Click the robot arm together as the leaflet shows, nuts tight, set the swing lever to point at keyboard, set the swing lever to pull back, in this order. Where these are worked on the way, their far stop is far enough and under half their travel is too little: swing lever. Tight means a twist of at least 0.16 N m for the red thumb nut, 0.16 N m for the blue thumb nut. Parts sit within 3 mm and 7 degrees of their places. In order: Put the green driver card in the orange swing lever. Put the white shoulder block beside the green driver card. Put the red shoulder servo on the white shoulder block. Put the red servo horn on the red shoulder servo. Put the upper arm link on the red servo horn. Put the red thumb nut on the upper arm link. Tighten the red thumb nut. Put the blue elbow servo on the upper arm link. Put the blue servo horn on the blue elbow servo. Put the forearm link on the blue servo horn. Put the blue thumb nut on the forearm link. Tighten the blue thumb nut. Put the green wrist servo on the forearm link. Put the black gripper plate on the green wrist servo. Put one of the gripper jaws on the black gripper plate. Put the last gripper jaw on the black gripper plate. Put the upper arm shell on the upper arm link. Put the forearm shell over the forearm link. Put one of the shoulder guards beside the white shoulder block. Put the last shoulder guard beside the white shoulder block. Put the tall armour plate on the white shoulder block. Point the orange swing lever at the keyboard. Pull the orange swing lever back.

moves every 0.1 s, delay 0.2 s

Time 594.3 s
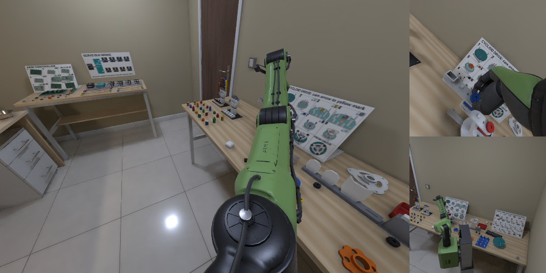C535 R589565419499600497584502554013t512532623i526561625m507560625r490543556e554552343 E440535

R499500500502508500500
Rt512535483m498482491
hold
hold
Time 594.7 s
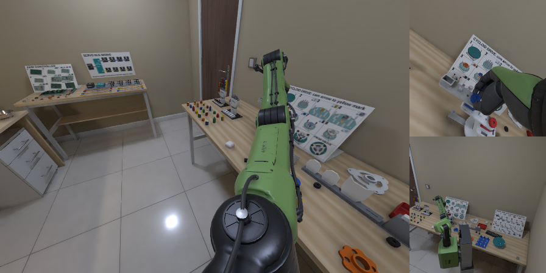C535 R589565419500600500590500544014t510533623i523562625m506560625r490543556e554552343 E440535

Rt514535483i497479491
hold
hold
R500499501501503500500i496477490m503486493
R500499501502506500500
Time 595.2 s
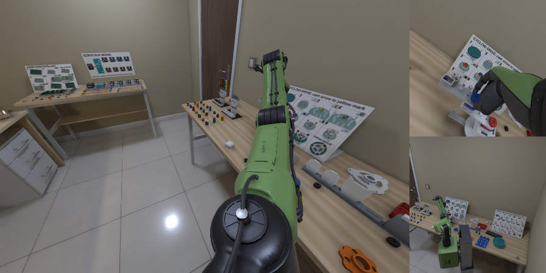C535 R589565419499600500590501544011t511533623i524562625m503556624r490543556e554552343 E440535

R500499501503507500500
R499500502503506499500t513536482i493477490m499487493
hold
hold
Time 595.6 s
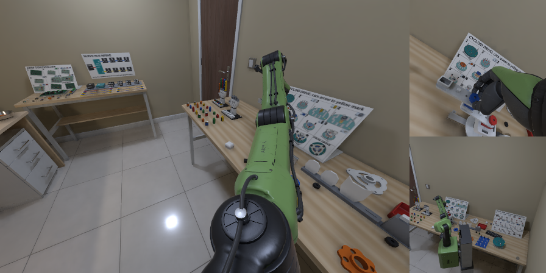C535 R589566419499600503593500537013t512532624i524562625m507557625r490543556e554552344 E440535

Rt514536482i503479492m499488494
hold
R498500503501501500500
Ri497477490
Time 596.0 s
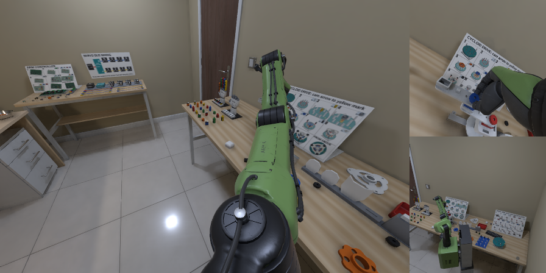C535 R590565418500600503593499536012t513532624i523563625m506555624r490543556e554552344 E440535

R498500504i496476489m500492495
R498500504500499500500
R498500505499495500500i501478491
R497501506497490500500
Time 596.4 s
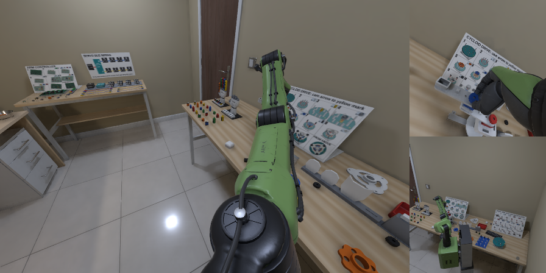C535 R590565418499600503593499536011t513532624i517562625m505554624r490543556e554552344 E440535

R497501507497488499500m500494497
R496501507498488499500t505535483i500480492m500490494
R496501507499491499500
Rt503527489i499485495m499493496
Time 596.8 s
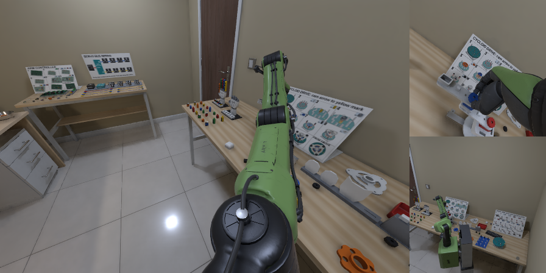C535 R590566419499600498588501548011t515532624i522563625m506552622r490543556e554552344 E440535

Rt502509498i498495499m499498499
Rt502499500i499501500m499502500
R496501506t503498500i499503500m500504500
Rt502497500i499504500m500505501
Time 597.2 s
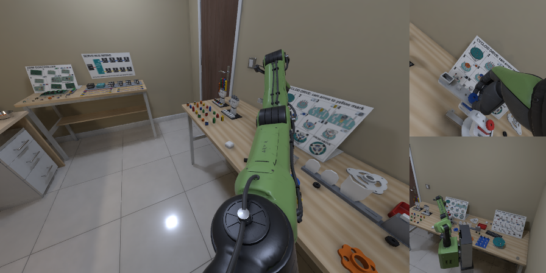C535 R590565419500600498586501551012t513530624i522563626m506551622r490543556e554552344 E440535

Rt502497500i499505500m500507501
Rt502492500i501508500m501519503r500498504
Rt501494500i502504500m502523503r500499505
Rt500497500m502519502r500500506
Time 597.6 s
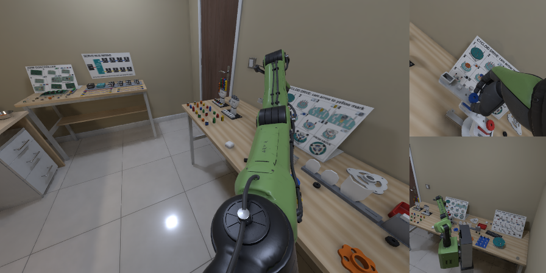C535 R589565419500600499586501552025t515525624i522569625m505560623r490542556e554552344 E440535

R502499499m500504501r500499506
R503499498500501501500t500501500m500497501
Rt500501500r500499503
R500500500500500500500
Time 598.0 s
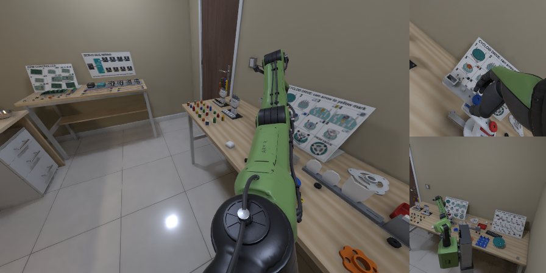C535 R589566419500600498586501552035t515522624i523571625m507573625r490541564e554552343 E440535

R499500500r500500501
R499499499
R498499499500498500500
R499498499497486501500
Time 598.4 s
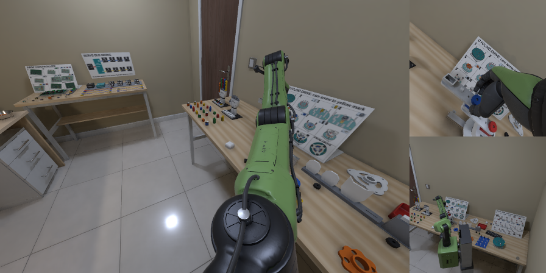C535 R589566419500600498586501551034t515523624i523571625m507571625r490540566e554552343 E440535

R500497498494473502500
R501498498495466504500
R501500498498467505500
R500500499500479503500
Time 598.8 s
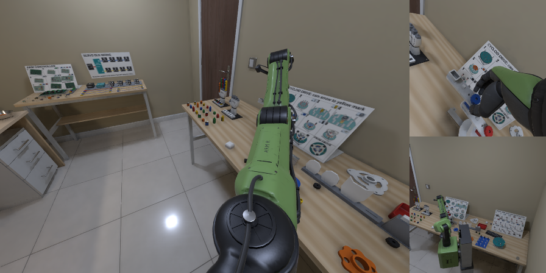C535 R589565419498600492565508576034t515523624i523571625m507571625r490540566e555551343 E440535

hold
hold
R499500500500500500500
hold
